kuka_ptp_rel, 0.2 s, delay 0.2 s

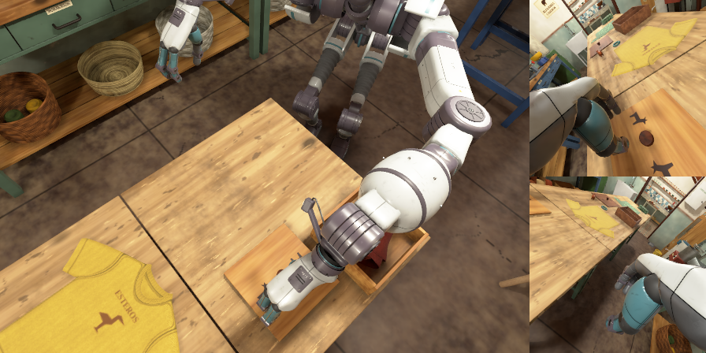R joints 151 72 -79 123 -103 94 -119, 681 -340 162, 0 0 -100, 98 -22 0, 60, tips 21 18 153, 30 98 155, 6 98 154. L joints 139 24 -84 47 87 -62 2, 1097 164 68, 2 0 -100, -93 37 -2, 51, tips 22 -22 153, 30 -94 154, 6 -94 154. Torso joints 156. Camera 1263 168 855, -46 -19 -87, -45 89 4

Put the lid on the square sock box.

R: GRIP(60.6)
L: PTP_REL {A1 0.34, A2 1.85, A3 -0.67, A4 4.86, A5 -0.86, A6 -0.12, A7 3.42}
L: GRIP(51.3)
